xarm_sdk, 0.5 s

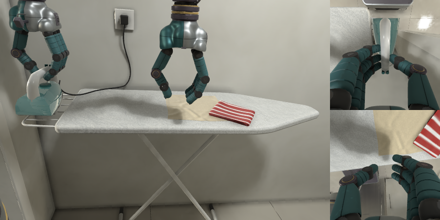R 530 490 999, 3 0 -100, 99 -13 3, 48, tips 0 -39 231, 37 37 235, 0 37 235, -37 37 235. L 37 619 1018, 0 -2 -100, -100 0 0, 23, tips 0 28 231, 37 -24 234, 0 -24 234, -37 -23 234. Camera 392 -201 1262, 12 89 -43, 99 -10 7
right.set_servo_cartesian([530.4, 490.2, 999.0, 178.5, -0.1, 82.8])
right.set_gripper_position(204)
right.move_thumb(0.0, -39.4, 231.5)
right.move_index(36.8, 37.2, 234.7)
right.move_middle(0.0, 37.2, 234.7)
right.move_ring(-36.8, 37.2, 234.7)
left.set_servo_cartesian([36.6, 618.5, 1018.5, 179.8, -0.9, -89.8])
left.set_gripper_position(99)
left.move_thumb(0.0, 28.2, 231.1)
left.move_index(36.8, -23.6, 234.3)
left.move_middle(0.0, -23.6, 234.4)
left.move_ring(-36.8, -23.5, 234.3)

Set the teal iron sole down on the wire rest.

right.set_servo_cartesian([530.3, 490.0, 999.2, 178.6, -0.1, 82.8])
right.set_gripper_position(206)
right.move_thumb(0.0, -40.0, 231.6)
right.move_index(36.9, 37.8, 235.0)
right.move_middle(0.0, 37.8, 235.0)
right.move_ring(-36.9, 37.8, 235.0)
left.set_servo_cartesian([37.0, 617.1, 996.7, 179.8, -0.8, -90.0])
left.set_gripper_position(35)
left.move_thumb(0.0, 11.9, 224.8)
left.move_index(36.9, -15.2, 231.3)
left.move_middle(0.0, -15.4, 231.1)
left.move_ring(-36.9, -15.1, 231.0)
